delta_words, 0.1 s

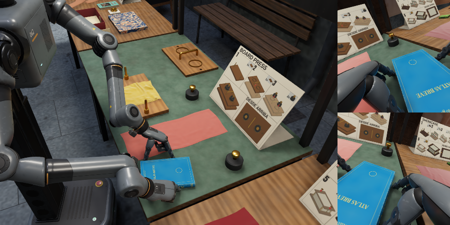R -23 883 585, -3 94 34, 100 2 2, 69, tips 17 -13 122, 29 101 125, 6 44 75, -13 41 67. L -44 881 756, 6 94 -34, -98 -2 -21, 69, tips 17 13 122, 29 -102 125, 6 -44 75, -13 -40 67. Base. Camera 899, 0 65 76, 100 1 0

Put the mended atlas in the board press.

R right 2 up 1 near 1 tipaway 0t500500501i500504498m500500500r500500500 L right 2 away 2 tipaway 1 close 1t500499500i500497499m500500500r500500500 B500500500
